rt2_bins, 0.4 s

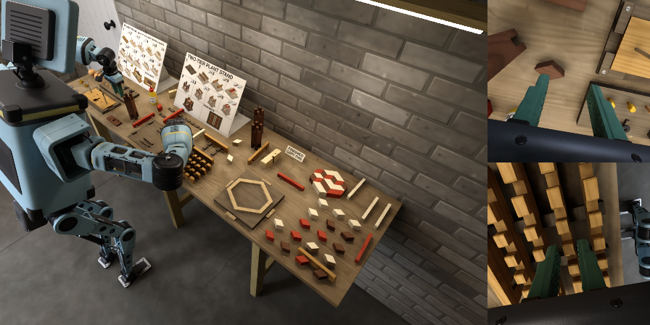R 384 -341 50, 0 0 -100, -100 1 0, 21. L 462 252 115, 0 0 -100, 0 100 0, 44. Base. Camera -152 -1156 1076, 51 44 -74, 65 -76 0

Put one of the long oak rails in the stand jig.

0 127 127 117 128 128 128 207 128 128 128 128 128 128 152 128 128 128
